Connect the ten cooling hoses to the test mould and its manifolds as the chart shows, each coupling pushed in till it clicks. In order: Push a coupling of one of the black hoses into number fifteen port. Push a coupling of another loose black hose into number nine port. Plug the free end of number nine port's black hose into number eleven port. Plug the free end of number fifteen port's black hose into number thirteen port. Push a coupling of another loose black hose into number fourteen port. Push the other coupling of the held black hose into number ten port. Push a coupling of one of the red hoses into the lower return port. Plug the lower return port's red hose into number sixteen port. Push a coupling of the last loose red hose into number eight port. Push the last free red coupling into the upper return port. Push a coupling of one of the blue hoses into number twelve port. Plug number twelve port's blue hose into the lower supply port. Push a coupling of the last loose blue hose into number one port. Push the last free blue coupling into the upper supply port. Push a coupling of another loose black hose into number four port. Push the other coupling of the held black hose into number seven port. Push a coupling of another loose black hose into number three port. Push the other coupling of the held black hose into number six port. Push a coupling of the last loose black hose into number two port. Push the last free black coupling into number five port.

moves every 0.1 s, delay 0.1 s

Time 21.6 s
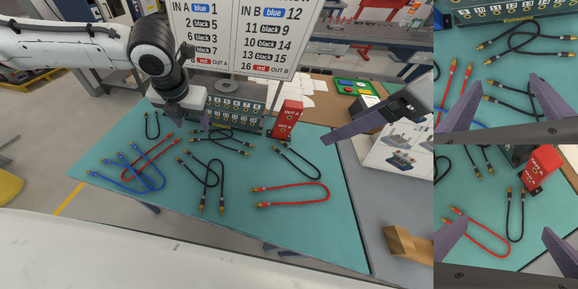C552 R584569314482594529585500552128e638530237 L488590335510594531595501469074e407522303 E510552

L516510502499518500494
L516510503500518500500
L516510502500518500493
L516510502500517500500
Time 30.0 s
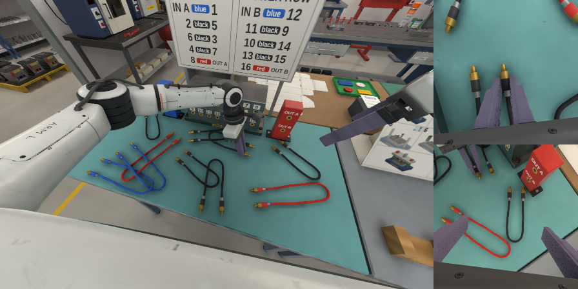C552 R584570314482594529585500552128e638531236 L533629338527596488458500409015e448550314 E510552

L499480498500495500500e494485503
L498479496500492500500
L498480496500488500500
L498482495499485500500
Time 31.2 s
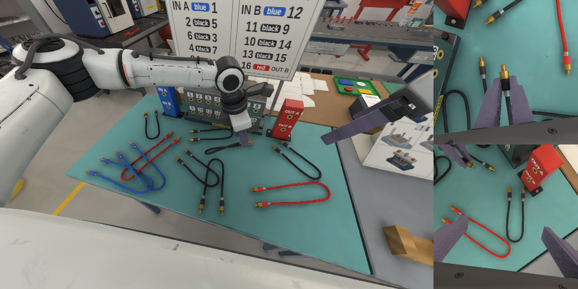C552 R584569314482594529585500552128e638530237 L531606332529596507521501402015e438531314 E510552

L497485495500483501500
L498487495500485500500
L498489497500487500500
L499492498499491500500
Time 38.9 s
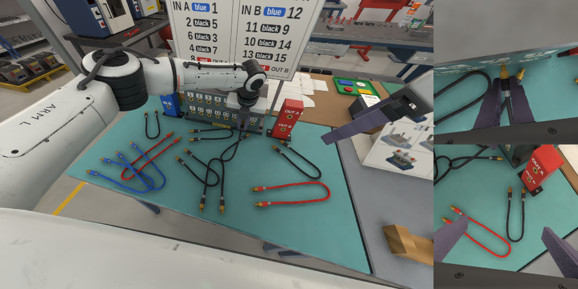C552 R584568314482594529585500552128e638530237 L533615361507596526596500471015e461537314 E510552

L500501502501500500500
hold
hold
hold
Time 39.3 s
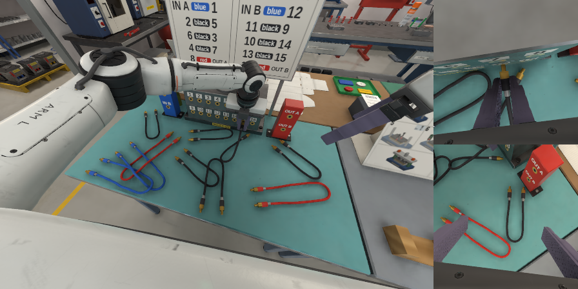C552 R584568314482594529585500552128e638530237 L533616361507596526596501471015e460537313 E510552

L500499502502500499500
hold
hold
hold
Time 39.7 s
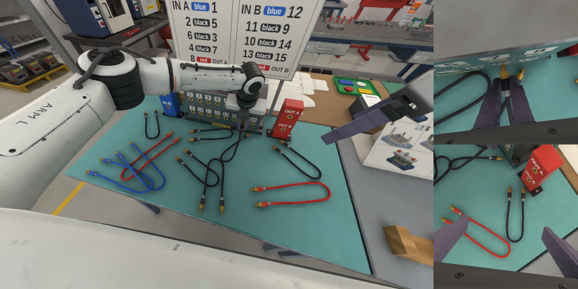C552 R584568314482594529585500552128e638530237 L533616361508596527596500471015e460537314 E510552

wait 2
L499499501
L499499500
L498498499501499500500
L499497498
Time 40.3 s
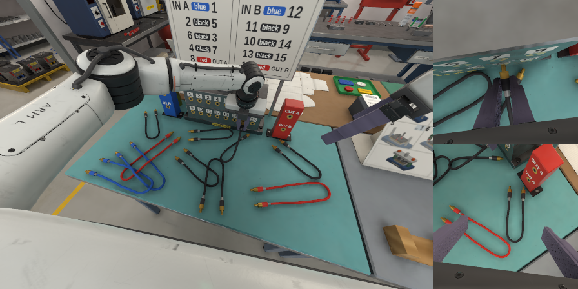C552 R584568314482594529585500552128e638530237 L532616361508596528596500472015e459536314 E510552

hold
L500500500
L501500502
L501500502
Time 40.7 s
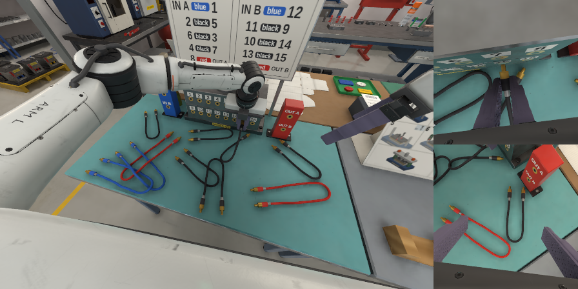C552 R584568314482594529585500552128e638530237 L532615361508596528596500472015e459536314 E510552

L501500501
L501500502
hold
L500500503
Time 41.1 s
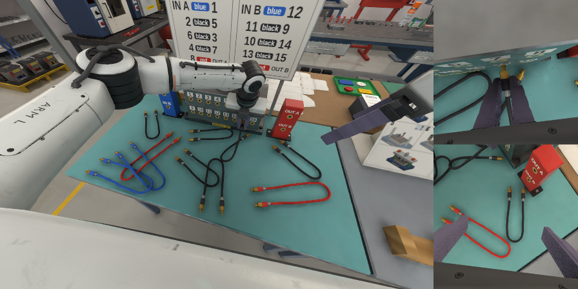C552 R584568314482594529585500552128e638530237 L533615361508596528596500472015e460536314 E510552

L500500503
L500500504
L501500505
L501500505
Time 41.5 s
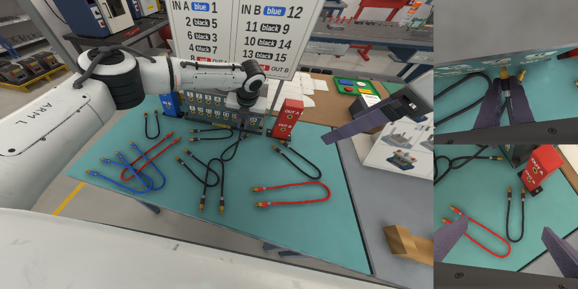C552 R584568314482594529585500552128e638530237 L533615362508596528596500472015e460537314 E510552

L501500505
L501500505
L501500505
L501500506
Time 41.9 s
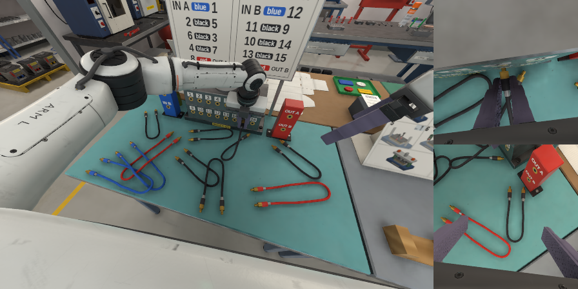C552 R584568314482594529585500552128e638530237 L533615363508596527596500472015e461537314 E510552

L501500507
L501500508
L502500509
L502500509
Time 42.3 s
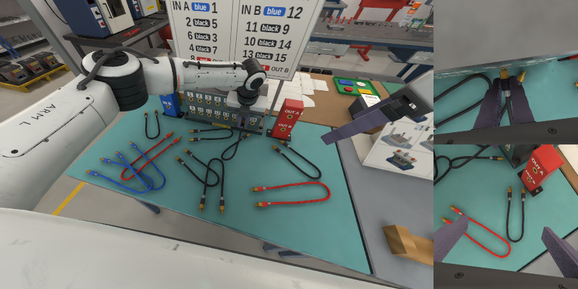C552 R584568314482594529585500552128e638530237 L533615363507596527596500472015e462537313 E510552

L502500510
hold
hold
hold
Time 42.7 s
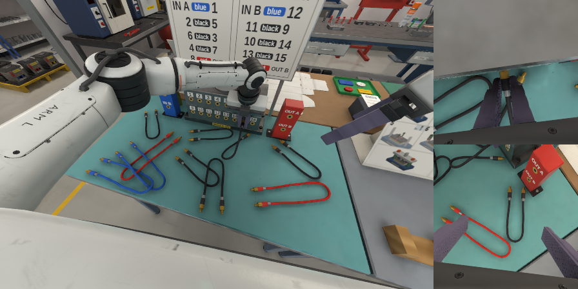C552 R584568314482594529585500552128e638530237 L533615364507596527596501472015e462538313 E510552

hold
hold
hold
hold
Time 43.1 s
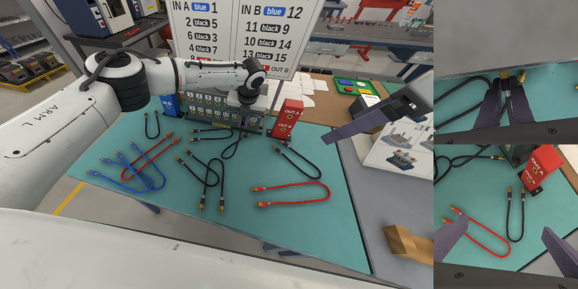C552 R584568314482594529585500552128e638530237 L534615364507596527596501472015e462538313 E510552

hold
L500500504
L500499502
L499500500
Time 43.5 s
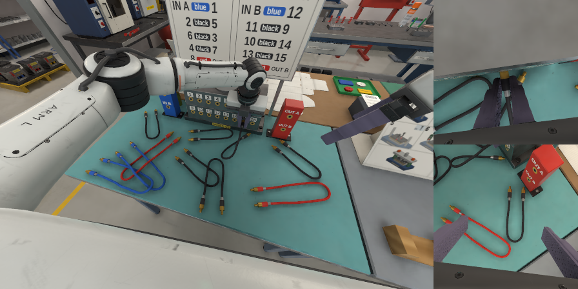C552 R584568314482594529585500552128e638530237 L533615364508596528596500472015e462537313 E510552

L499500499
hold
hold
hold
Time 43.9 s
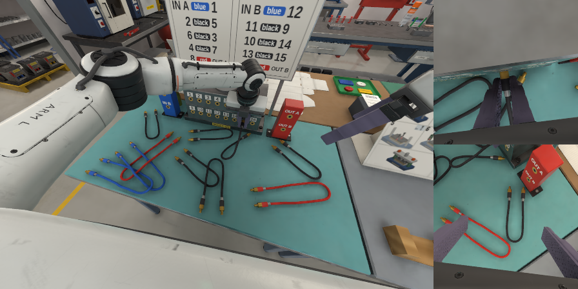C552 R584568314482594529585500552128e638530237 L533615364508596528596500472015e461537313 E510552

hold
hold
hold
L500499500500500500514
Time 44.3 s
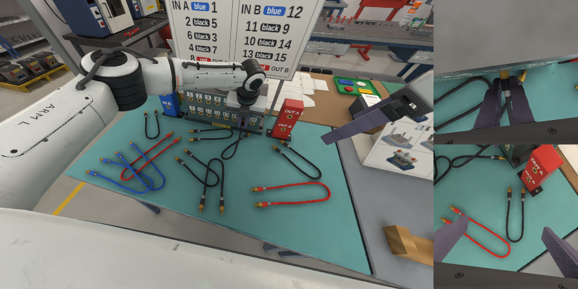C552 R584568314482594529585500552128e638530237 L533615364508596528596500472015e461537313 E510552

L500499501500500500510
hold
hold
hold
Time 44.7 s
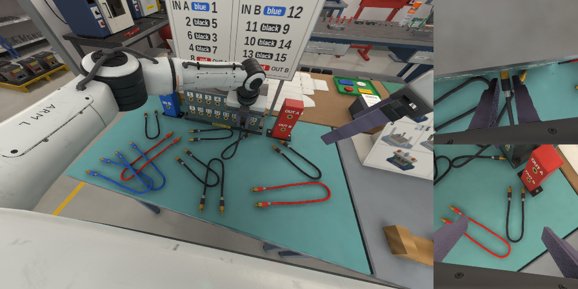C552 R584568314482594529585500552128e638530237 L533615364508596528596500472025e461537313 E510552

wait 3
L500497499
L499493497
L497488494
L495483490499502501500
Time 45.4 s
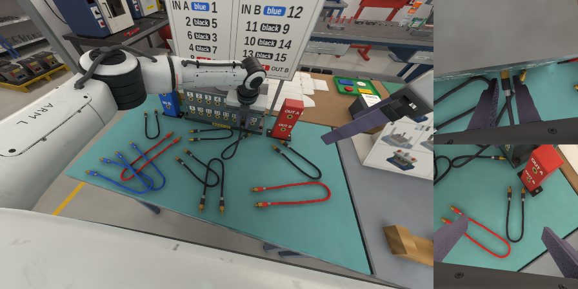C552 R584568314482594529585500552128e638530237 L533612363508595529596500472025e459535314 E510552

L491482485497503501500e486485501
L488483480496505501500
L484487476496506502500
L482489473495507502504
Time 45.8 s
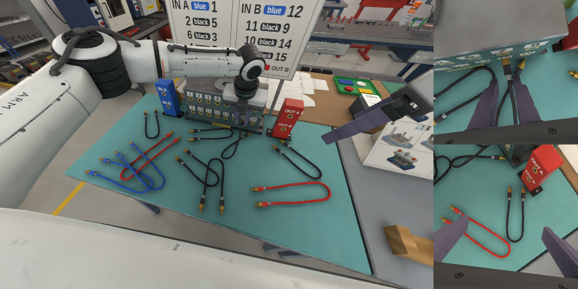C552 R584568314482594529585500552128e638530237 L529604356508597525594500466025e452529314 E510552

L483492475495507502500
L485494479495506502500
L490496485496504502500
L494497492498503501497
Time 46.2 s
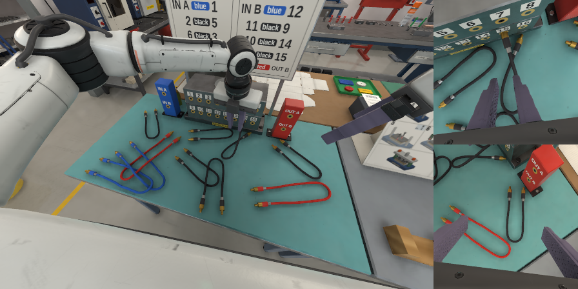C552 R584568314482594529585500552128e638530237 L522601346508598518591500458029e444527314 E510552

L498498496
hold
hold
hold
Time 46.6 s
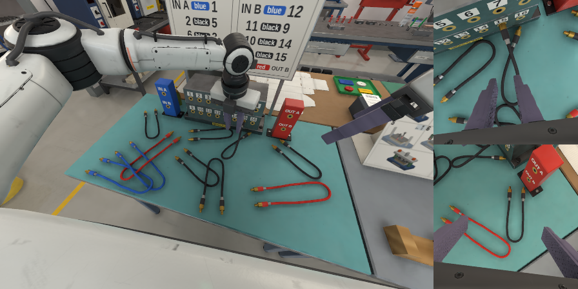C552 R584568314482594529585500552128e638530237 L521600344508598517590500456026e443527314 E510552

hold
hold
L499501500500498500500
L498502501500495500504
L496502502500492500500e500496500
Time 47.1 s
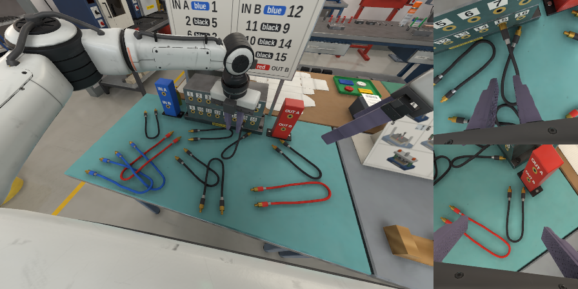C552 R584568314482594529585500552128e638530237 L520600344507598517591500458026e443527314 E510552

L494502503501488500500
L492502503501485500500
L490502503501484500500
L490502503501483500500
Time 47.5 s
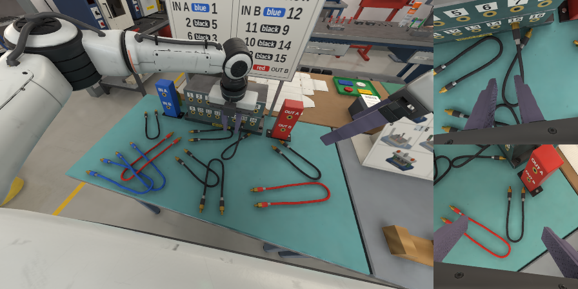C552 R584569314482594529585500552128e638530237 L518602345504598519597501476030e443527314 E510552

L490502504501483500500
L490503504501483500503
L490503504501483500500
L490503503501483500500
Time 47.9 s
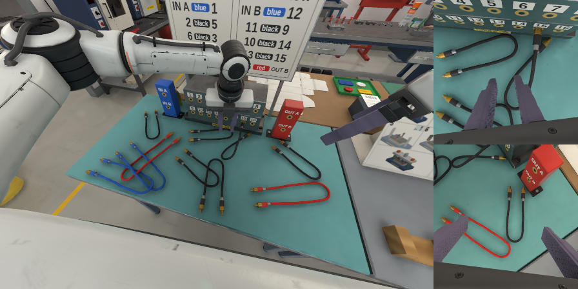C552 R584569314482594529585500552128e638530237 L513604347499598521600501502030e442527314 E510552

L490503503501483500500e499497499
L490503503501483500497
L490502503501483500500
L490503503501483500500
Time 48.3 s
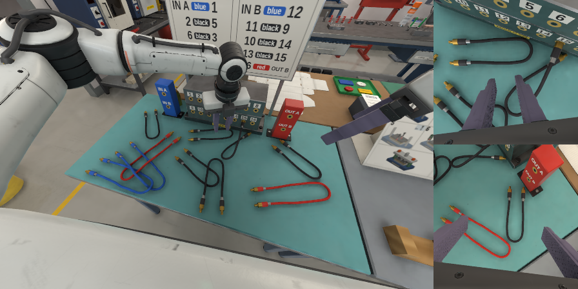C552 R584568314482594529585500552128e638530237 L509604348494598521596500528033e442526314 E510552

L490504503501483500500
L490504503501483501500
L490503503501483501500
L490503504501483500500
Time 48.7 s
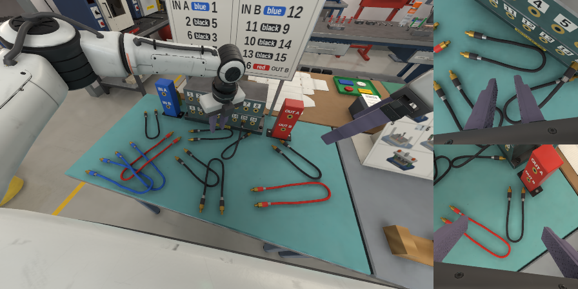C552 R584568314482594529585500552128e638530237 L505606350488597520585500552030e442527314 E510552

L489503504501483500503e501499500
L489503504501483501500
L490502503501483501500
L490504502500483501500
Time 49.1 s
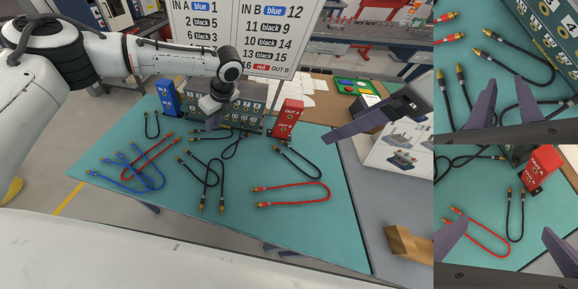C552 R584568314482594529585500552128e638530237 L500607352482597518569500573033e443527314 E510552

L490504503500483501500
L490503503501483501500
L490502503501483501500
L490503503500483501500
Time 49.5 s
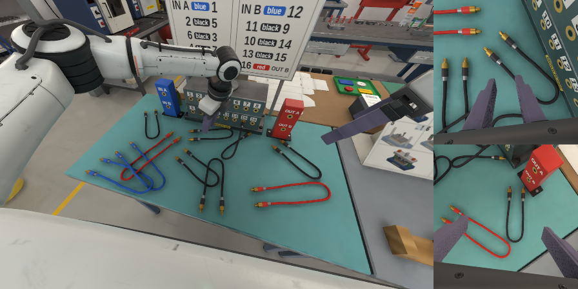C552 R584568314482594529585500552128e638530237 L495608353477596513547500588033e444529314 E510552

L490504503500483501500e502501500
L490504503501483501500
L490503503501484501500
L491504503500484501500
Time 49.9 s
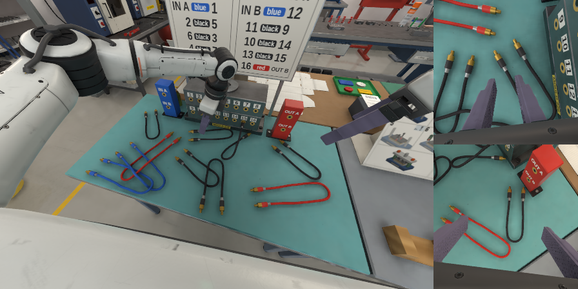C552 R584569314482594529585500552128e638530237 L491611354473596506522500597033e444531315 E510552

L491504504500483501500
L491506503500484501500
L490509502500487500500
L491513501501491500500
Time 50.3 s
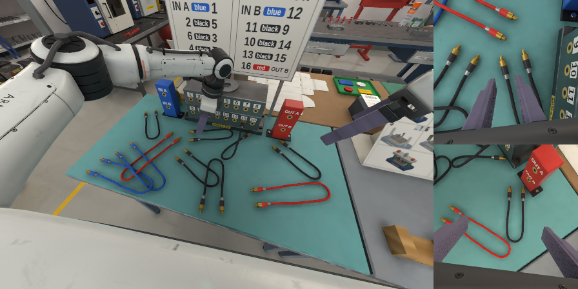C552 R584569314482594529585500552128e638530237 L487613356471596499498500600033e445534315 E510552

L492516501501494501500
L495513500
L497508500500499500500
L498504500
